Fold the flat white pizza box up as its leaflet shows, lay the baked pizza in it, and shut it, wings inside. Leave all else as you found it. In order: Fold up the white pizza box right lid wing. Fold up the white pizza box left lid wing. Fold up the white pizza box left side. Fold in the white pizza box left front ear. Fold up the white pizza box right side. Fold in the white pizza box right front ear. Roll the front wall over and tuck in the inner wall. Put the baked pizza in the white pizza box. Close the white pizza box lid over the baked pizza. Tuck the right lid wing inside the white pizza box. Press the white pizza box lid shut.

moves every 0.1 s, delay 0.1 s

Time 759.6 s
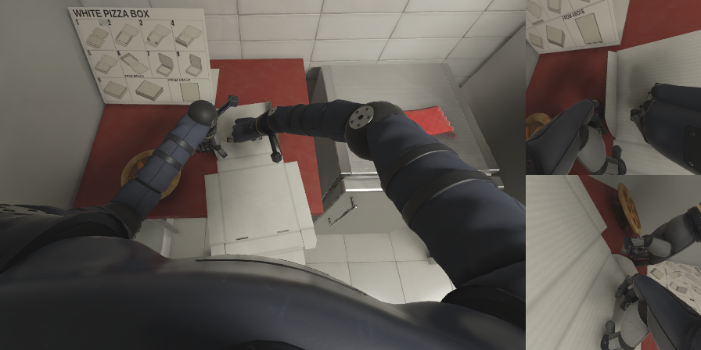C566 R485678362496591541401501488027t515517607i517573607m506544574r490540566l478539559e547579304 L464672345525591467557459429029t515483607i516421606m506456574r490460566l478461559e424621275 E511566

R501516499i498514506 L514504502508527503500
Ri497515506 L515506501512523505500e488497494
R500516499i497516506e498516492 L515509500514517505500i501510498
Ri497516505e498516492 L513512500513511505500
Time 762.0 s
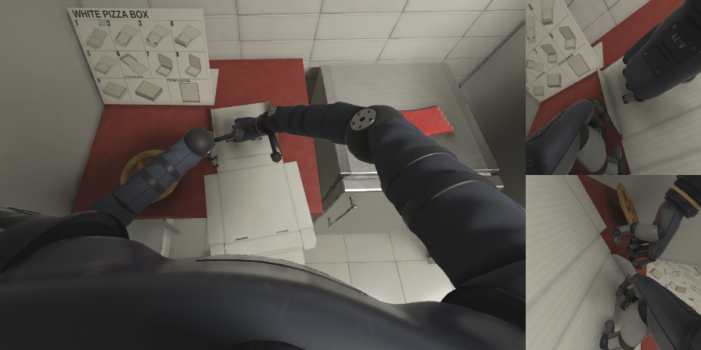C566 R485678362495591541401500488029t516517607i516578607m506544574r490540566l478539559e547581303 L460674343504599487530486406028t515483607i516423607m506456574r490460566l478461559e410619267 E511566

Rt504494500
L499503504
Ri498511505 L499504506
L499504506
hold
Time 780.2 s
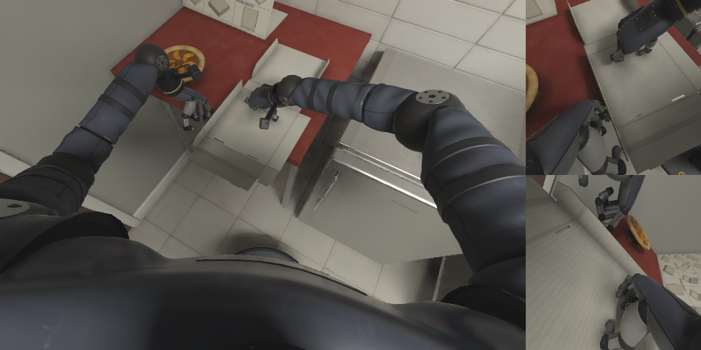C566 R501659376511598518418499557028t516517607i516576607m506544574r490540566l479539559e565576306 L455648352498583445457450425029t516483607i516423607m506456574r490460566l478461559e406603293 E511566

Ri498509504 L509507497515512508500
Ri498509504 L499503502511507510500
Ri498510504 L490502508507503510500
L483505512503501506500i500501500
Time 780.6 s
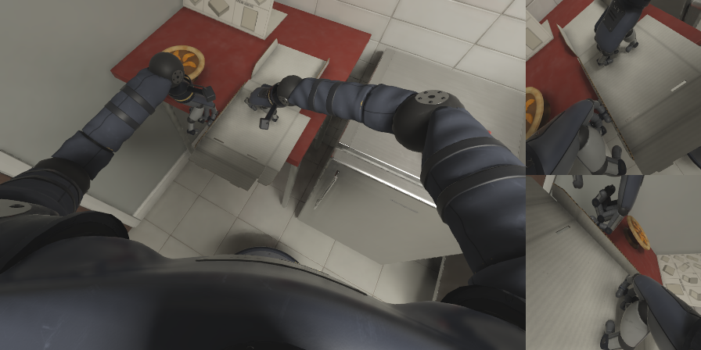C566 R501659376511598518418499557027t516518606i516576607m506544574r490540566l479539559e565576306 L454649353481590462455457422027t516483607i517426606m506456574r490460566l478461559e403603292 E511566

L483507512i500500501
Li500499501
Ri498510505 Li500499501
Li500499501
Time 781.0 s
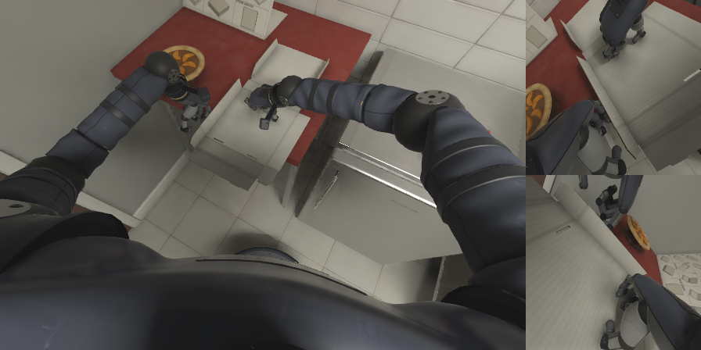C566 R501659376511598518418499557027t516518606i516576607m506544574r490540566l479539559e565576306 L450650355479590462456457421027t516483607i516425607m506456574r490460566l478461559e402602292 E511566

hold
Rt503498501 L496505500501500499500i500499500
Rt503497501 L490507490505500497500i500499500
Ri498511505 L485509482509500495500i500499500
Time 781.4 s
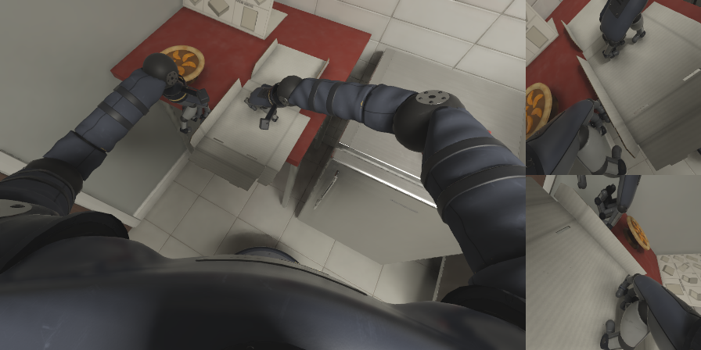C566 R500659376511598518418498557027t516518606i516576607m506544574r490540566l479539559e565576306 L449650354480591464456459420028t516483607i516424608m506456574r490460566l478461559e401602290 E511566

L484509478510501494500
L484509479509501494500
L486509481509500495500
Ri498512505 L489510482508500495500
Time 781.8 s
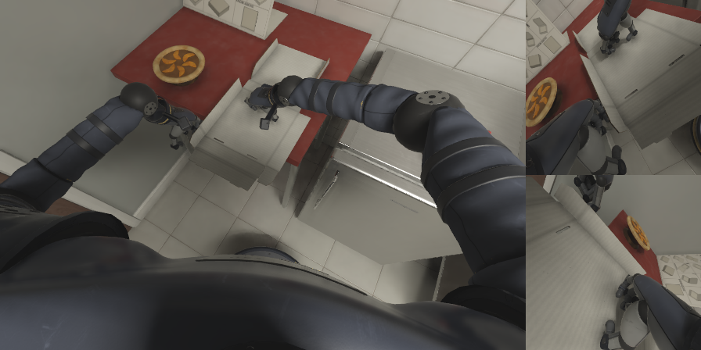C566 R501659376511598519418498557028t516517606i516576607m506544574r490540566l479539559e565576306 L442653343488597480453477415029t516483607i516423608m506456574r490460566l478461559e386599271 E511566

L493511483507500495500
L499511485505501497500
Rt503497501i498513505 L508509490i500501500
L515507494
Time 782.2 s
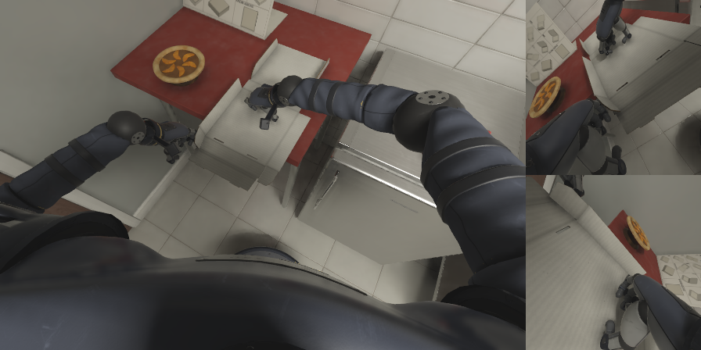C566 R501659376511598519418498557028t516517606i516576607m506544574r490540566l479539559e565576306 L441656336493599488452486414029t516483607i516423608m506456574r490460566l478461559e381596262 E511566

L518504497499500500500
L518502500500500500500
L519501505501500502500
Ri498514505 L518502509502500505500
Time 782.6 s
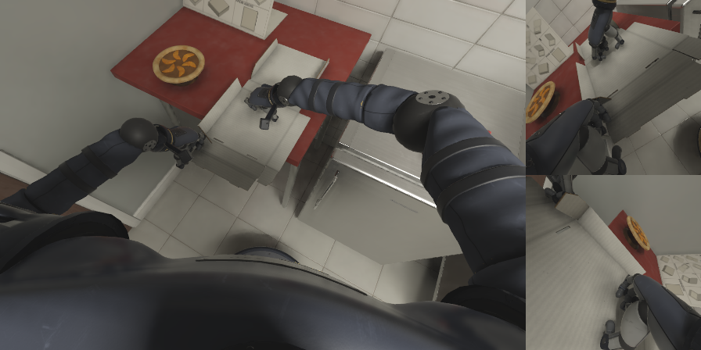C566 R501659376511598519418498557028t516517606i516576607m506544574r490540566l479539559e565576306 L450657334492599489452487413028t516483607i516424608m506456574r490460566l478461559e386602262 E511566

L517502513503500507500
L514502516504500509500
Rt504496501 L511501519505500510500
L507501521505500509500
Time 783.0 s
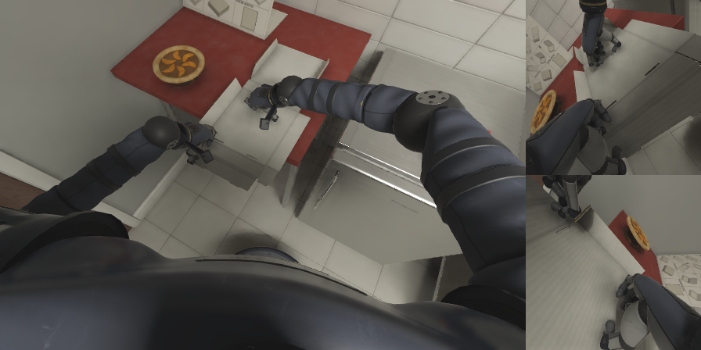C566 R501659376511598519418498557028t516517606i516576607m506544574r490540566l479539559e565576306 L456656339480598496454487412028t516483607i516424608m506456574r490460566l478461559e394608267 E511566

L504501523504500508500i500499499
L500501523503500507500
Ri498514505 L496501523502500505500
L496502514
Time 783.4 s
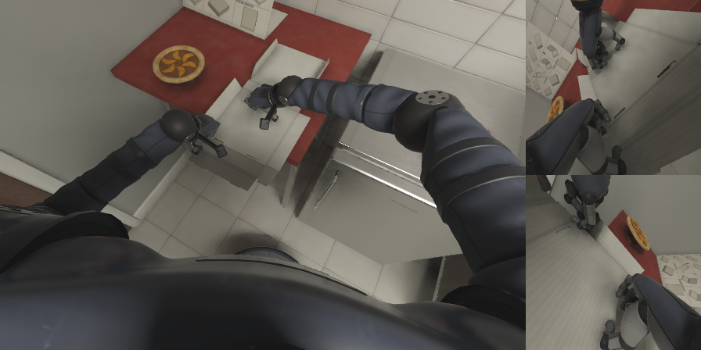C566 R500659376511598519418498557028t516517606i516576607m506544574r490540566l479539559e565576306 L456655347470595501455487412028t516483607i516423607m506456574r490460566l478461559e399610273 E511566

Ri498515505 L499503497498500497500
L501504482496500494500i500500501
L497505478495500491500i500500501
L491505480493500488500
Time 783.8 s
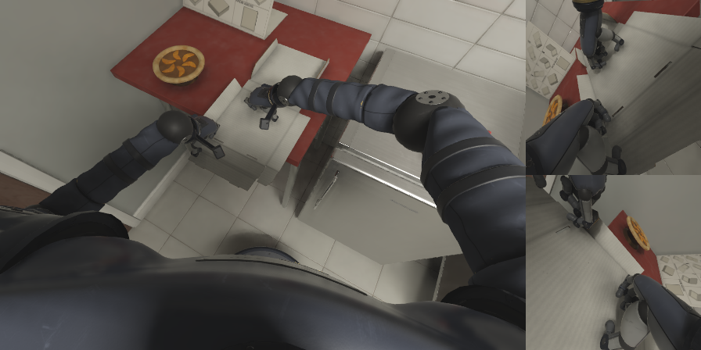C566 R500659376511598519418498557028t516517606i516577607m506544574r490540566l479539559e565576306 L456656340477597497454487412028t516483607i516423607m506456574r490460566l478461559e396609268 E511566

L485504483492501487500
L484497488493500488500
L488485496495500493500
L493476501497500497500
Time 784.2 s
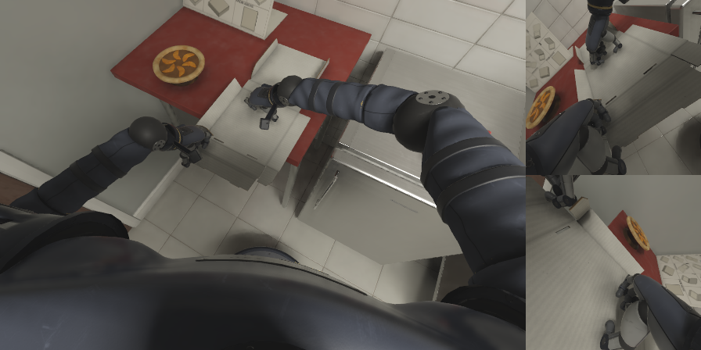C566 R501659376511598519418498557028t516517606i516577607m506544574r490540566l479539559e565576306 L452654333492599490452487413028t516483607i516423608m506456574r490460566l478461559e388603262 E511566

R501522499498501499500 L497472503
L498477504
L498489505
Rt504497501
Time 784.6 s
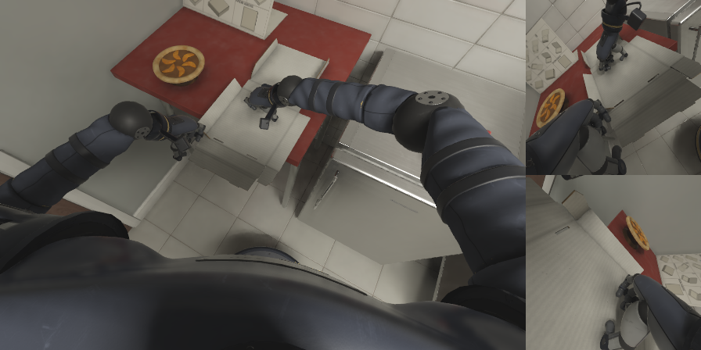C566 R500659376510598519418498557029t516517607i516577607m506544574r490540566l479539559e565576306 L450643333493599488451487414028t516483607i516423608m506456574r490460566l478461559e383597264 E511566

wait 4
L499503505
hold
hold
R501507498 L508503513500508499500
R501491498 L515503521501515498500
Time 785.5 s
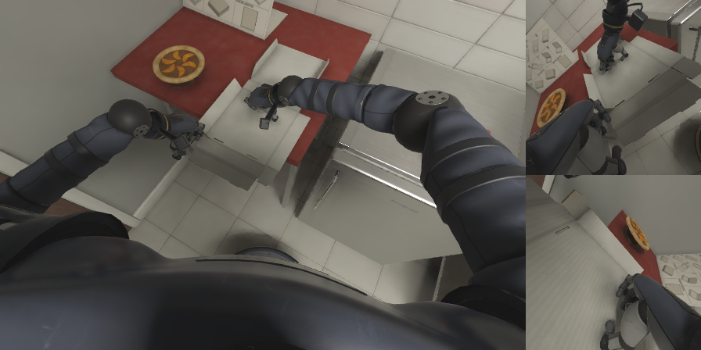C566 R501659376511598518418498557029t516517607i516578608m506544574r490540566l479539559e566575306 L450643333493599488450486414028t516483607i516423608m506456574r490460566l478461559e383598266 E511566

R499475499498502499500t501500501i499510503 L519502524502519497500
R501463498498505501500t497502500i500497499 L519500521502519497500
R504464490495512504500t497503499i502489496e518476503 L519499518503519496500
R507472484491519506500t497502499i501488496 L519499517503519496500
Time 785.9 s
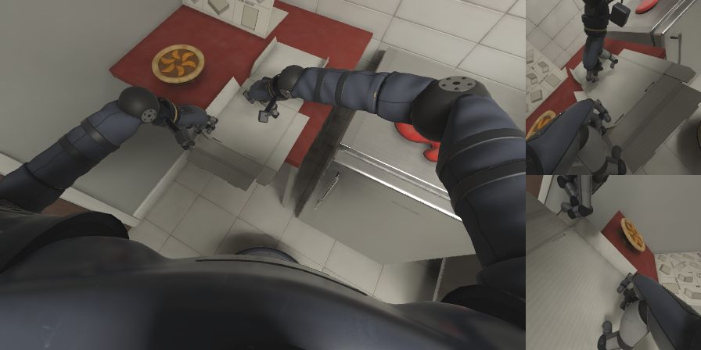C567 R501648372511598515421499561035t518516608i514587611m506544574r490540566l479539559e574566305 L459644341494600492428490431028t516483607i516423608m506456574r490460566l478461559e389599273 E511566

R507482483489523507500i501492497 L519500519502519497500
R506490485488524508500 L519501521502520497500
R505494486488524508500 L522502524503522497500
R505496484488524508500 L525503526504525497500
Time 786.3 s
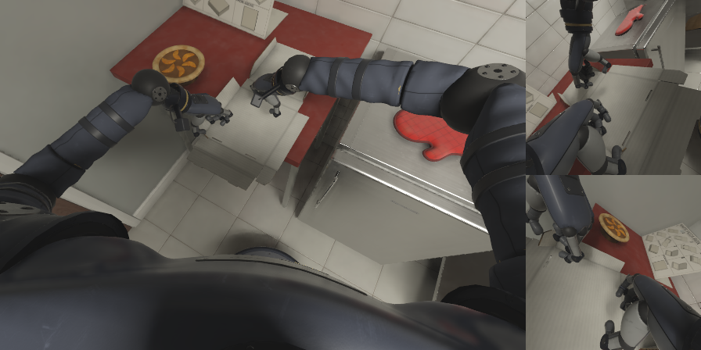C566 R504641365501600497446504584028t516517607i516577607m506544574r490540566l479539559e580565304 L467644350497600497411496455028t516483607i516423608m506456574r490460566l478461559e396601284 E511566

R505496483488524508500e510500497 L527503527505526497500
R506496484488523508500 L527505527506525498500
R505496485489523508500 L528507528508525499500
R506497485489523508500 L529508529509526499500
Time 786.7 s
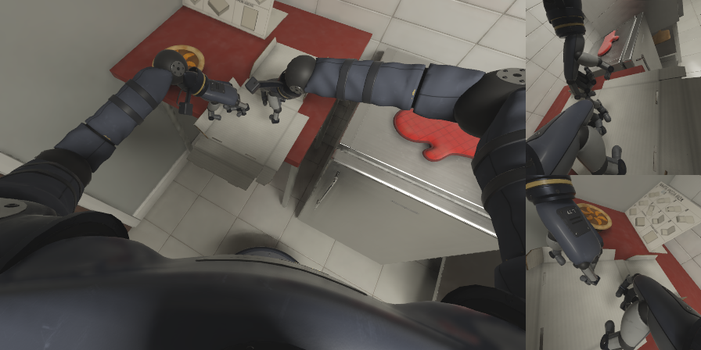C566 R505639358485597482477514596028t516517607i516577607m506544574r490540566l479539559e585566302 L478646362501600505400501490028t516483607i516423608m506456574r490460566l478461559e411601298 E511566

R506496484488523508500 L530509528509526499500
R507496484488524507500 L530511527509526499500
R506496483488524507500e511503494 L528517522508522500500
R505496483489523508500e513503493 L524523516506517500500
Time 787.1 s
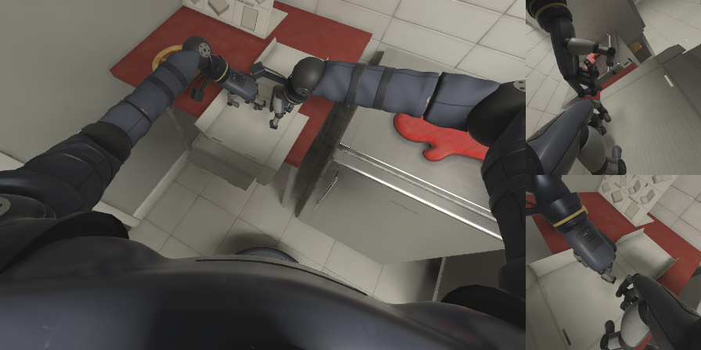C566 R507637351467591474509530595028t516517607i516577607m506544574r490540566l479539559e591568299 L491650375507599515404502528028t516483607i516423608m506456574r490460566l478461559e430597310 E511566

R505497481489523508500e515505491 L516525507504510500500
R506498478490524508500e515508490 L509524500
R504499472492525508500e517510487 L503523497
R502502466494524508500e516514485 L500520498
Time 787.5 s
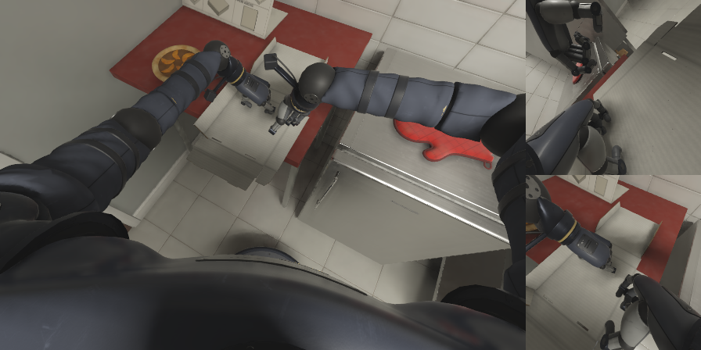C566 R509635344450583476532544584028t516517607i516577607m506544574r490540566l479539559e595570296 L497659377509598519408500540028t516483607i516423607m506456574r490460566l478461559e439597312 E511566

R499508459498523507500e514519483 L499521498t501500500
R498515456502522505500e510526482
R499523459505521503500e504532481 Li500500502
R502530466506520502500e500538478
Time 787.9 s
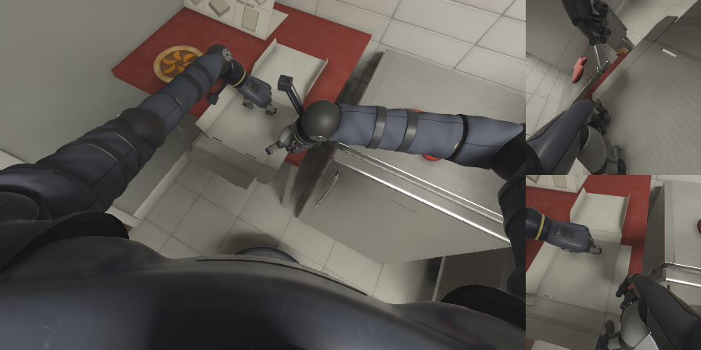C566 R508639326436576497556550566028t516517607i516577607m506544574r490540566l479539559e602582289 L498660379509597521408500540028t515482606i516423606m506456574r490460566l478461559e441596315 E511566

R507537478505519502500e497546469 Lt502501501i500500503
R510540490503516501500e496548463
R508527498501509500500e497531473 Lt502502501
R504511502 Li499499504
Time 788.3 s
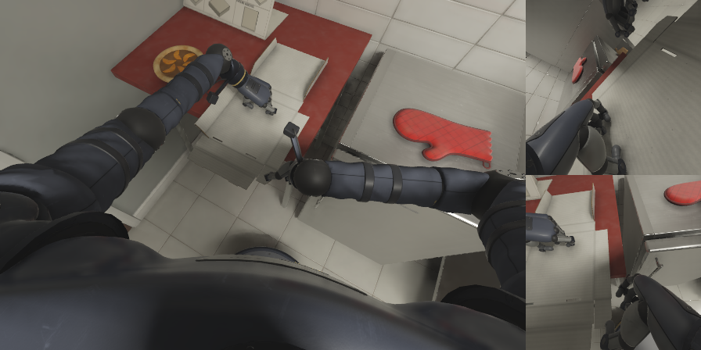C566 R511651317436575517570547554028t516517607i516577607m506544574r490540566l479539559e601596279 L498660379509597521408500540028t515482606i516423606m506456574r490460566l478461559e441596315 E511566

hold
hold
R500501504
Li499498504
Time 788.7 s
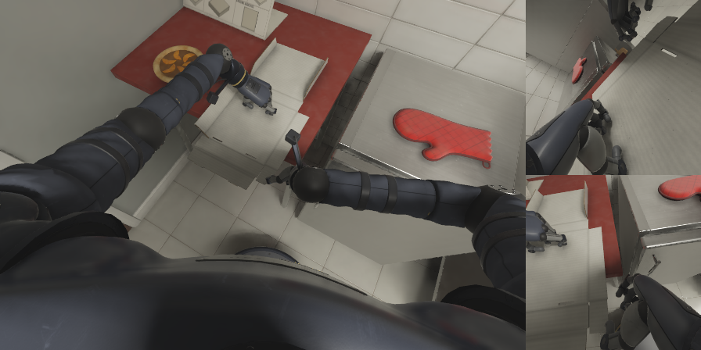C566 R511654317437575519571546553028t516517607i516577607m506544574r490540566l479539559e601599276 L499659379509597520408500540028t516483607i516424607m506456574r490460566l478461559e441596315 E511566

R500501505 L498521498i499497504
R501502506
R501502507
R501502506 Li499496504
Lt503500500
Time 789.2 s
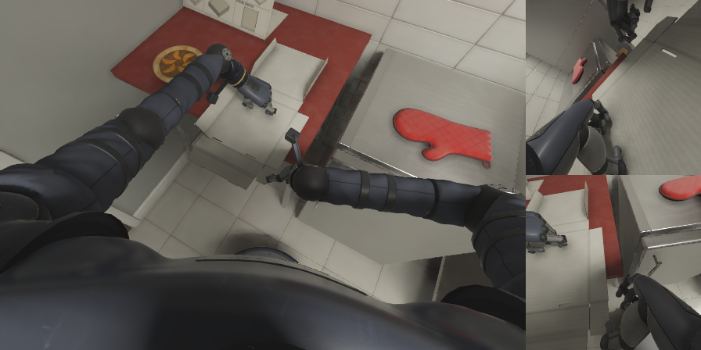C566 R512654318437575519571546553028t516517607i516577607m506544574r490540566l479539559e601599276 L499659379509597520408500540028t516483607i516424607m506456574r490460566l478461559e441596315 E511566

hold
Li499495505
R500504504
R496514508e493513493 Lt503501501
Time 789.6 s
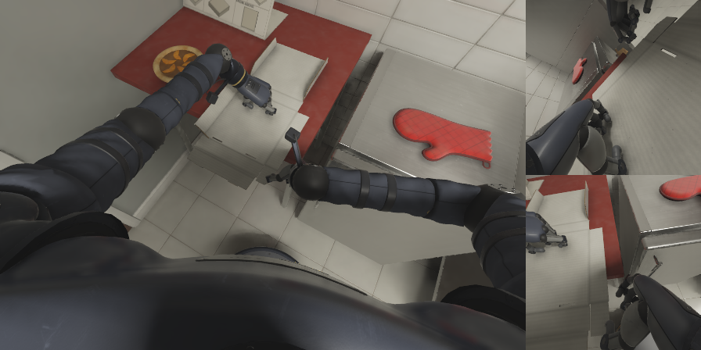C566 R511654318437575519571547553028t516517607i516577607m506544574r490540566l479539559e600599276 L498659379510597520408501540028t516483606i516424607m506456574r490460566l478461559e441596315 E511566

R492522512e486518492
R485517515e481513501 Li499495505
R483506518500499500500e482503510 Li499494505
R491492515499493500500
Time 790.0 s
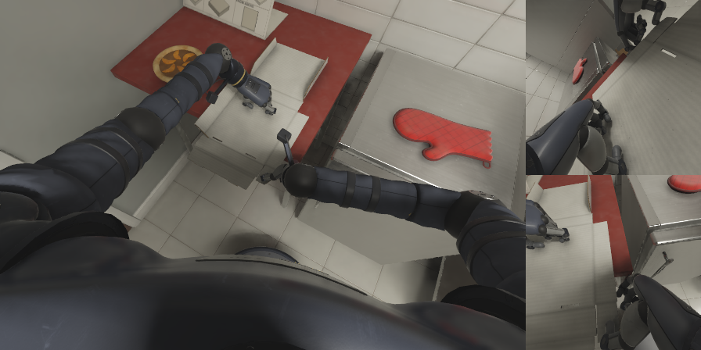C566 R506660323436575519570547554028t516517607i516577607m506544574r490540566l479539559e593604276 L498659379510597520408501540028t516483607i516424607m506456574r490460566l478461559e441596315 E511566

R501481511497487500500
R501477512495481500500
R498477516493477498500
R493479518493476496500i501496499e498469528 Li498493505
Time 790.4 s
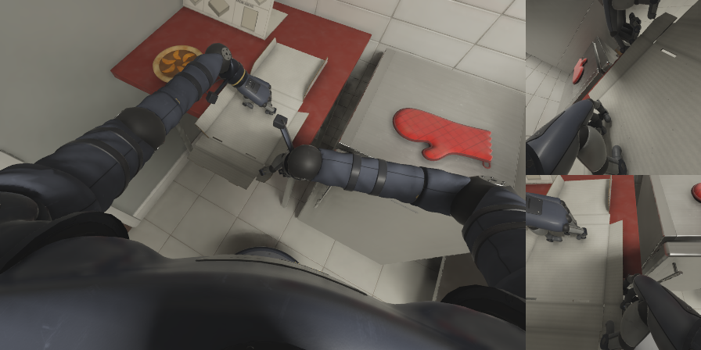C566 R505654324435576501559550564030t516517607i515580609m506544574r490540566l479539559e596599280 L498659379510597520408501540028t516483607i516424607m506456574r490460566l478461559e441596315 E511566

R489482518493476494500i501496498
R487488516493477491500i501496498 Li498492505
R486494514495478487500
R485500512499482484500i501495498 Lt503500500
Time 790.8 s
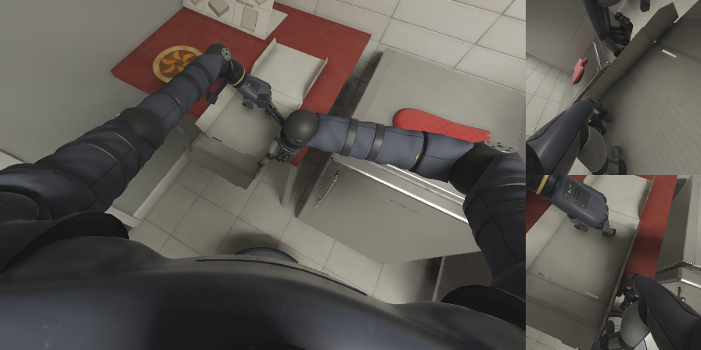C566 R502649328452582470541551575029t516517607i516578608m506544574r490540566l479539559e589586293 L498659379510597520408501540028t516483607i516424607m506456574r490460566l478461559e440596315 E511566

R486504510501487482500i501496498 Li498491505
R495502504498492483500
R505498498495496487500 Lt504501500
R515501494496498492500e502492504 Lt504501500
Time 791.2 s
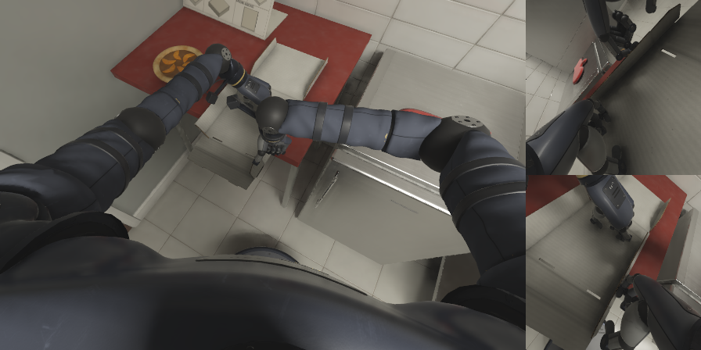C566 R501649328474590464543544579028t516517607i516575606m506544574r490540566l479539559e579583299 L499659379510597520408501540028t516482606i516424607m506456574r490460566l478461559e441596315 E511566

R517504493
R512505496i500500501 Li498491505
R505503500499500500500
L499521497
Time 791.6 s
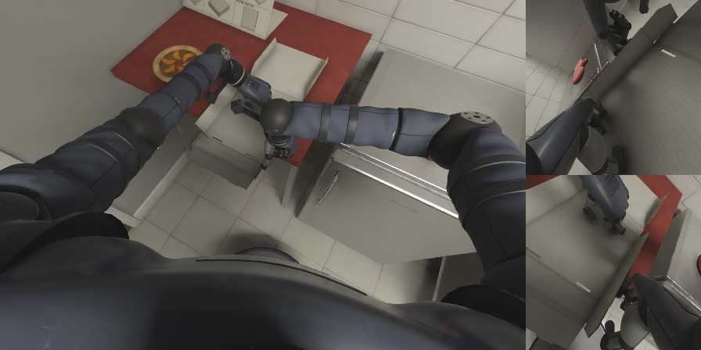C566 R506650325478590462544543579027t516517607i516575607m506544574r490540566l479539559e582581300 L498659379510597520409501540028t516483606i516424607m506456574r490460566l478461559e441596315 E511566

Ri500501501
R500501503501498500500t499496503i499505505 Lt504502500
R497500503508490500500t500492510i499515517 Li498490505
R493500504514482500500t500485516i499523517
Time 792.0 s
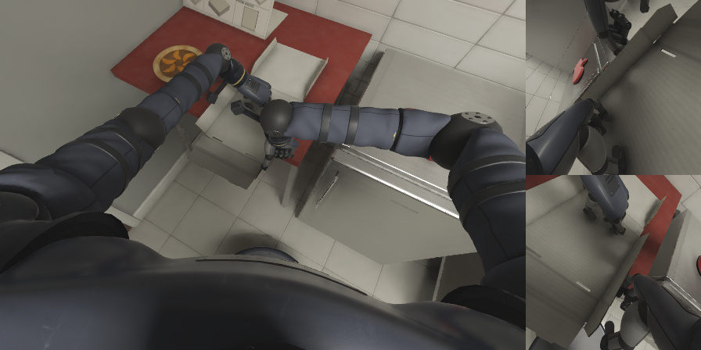C566 R506649325479591464542542580031t515515609i515579611m506544574r490540566l479539559e582581299 L499659379510597520409501540028t516483606i516424607m506456574r490460566l478461559e441596315 E511566

R491499504517479500500t500478513i502521509
R490499504518478501500t499481506i505507501
R489498504519478501500t500488500e504494501 L498521497i498489505
R486497505520477502500t500495499 Lt505502500
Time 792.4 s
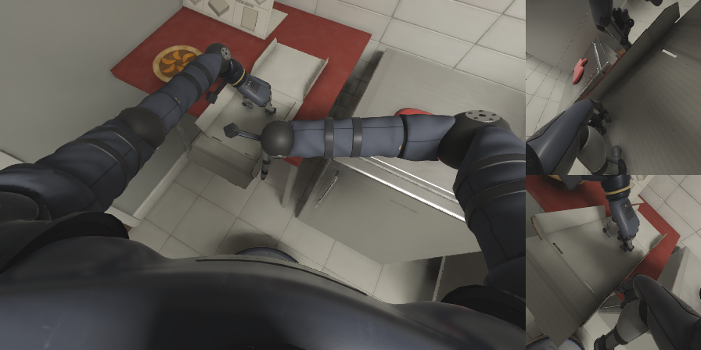C566 R503649326489598486514516598063t515491624i511595626m506544574r490540566l479539559e584579300 L498659379510597520409501541027t516483607i516425607m506456574r490460566l478461559e440596315 E511566

R485498505519476502500t500497499i508508498
R488500504519476501500i509511497 Li498487505
R490501504519477501500i508513496
R493502504518478501500i503511496e508499497 Li498487505
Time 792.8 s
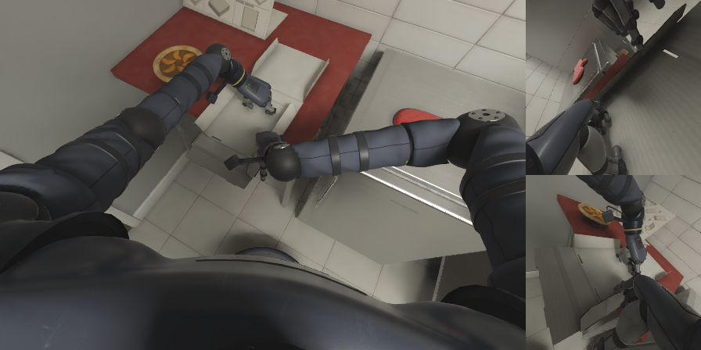C566 R499648327489599508484491598068t515488623i519599626m506544574r490540566l479539559e586579299 L499659379510597520409501541027t516483606i516424607m506456574r490460566l478461559e441596315 E511566

R493501504518479501500i497506498e507499497
R492502505517481500500i495503498e505502497 Li498487505
R489506508513487500500i496502499e498507498 L500521497i498486505
R487507512508495500500
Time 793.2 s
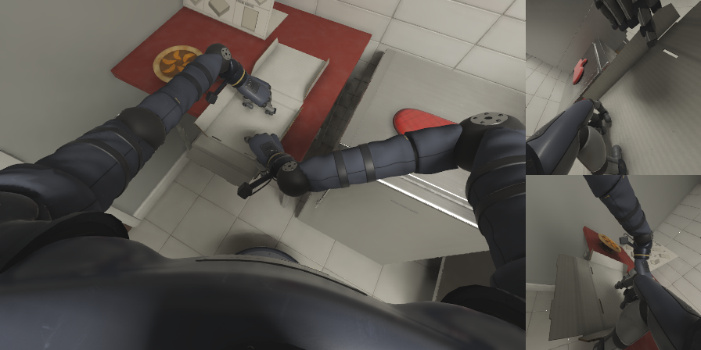C566 R494648330483594530456465583072t515488623i516605624m506544574r490540566l479539559e588580298 L498659379510597520409501541027t516483606i516424607m506456574r490460566l478461559e441596315 E511566

R487505516503505501500i499500500
R489502520501513501500 Lt505503501
R494501522500517500500
R499501523500518500500e478508502
